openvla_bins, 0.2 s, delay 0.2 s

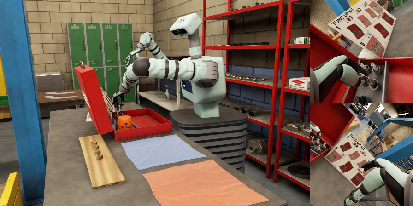R -146 -276 1738, 3 98 22, -98 7 -17, 81, tips 13 -10 103, 18 89 104, 3 90 105. L -211 20 1463, 6 93 36, 94 7 -34, 3, tips 12 -30 104, 17 -45 105, 3 -47 105. Base. Camera 448, -3 -97 -22

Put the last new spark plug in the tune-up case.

128 128 128 128 128 128 255 128 128 128 128 128 128 128 128 128 128 135 130 128 128 128 0 128 128 128 128 128 128 128 128 128 128 128 128
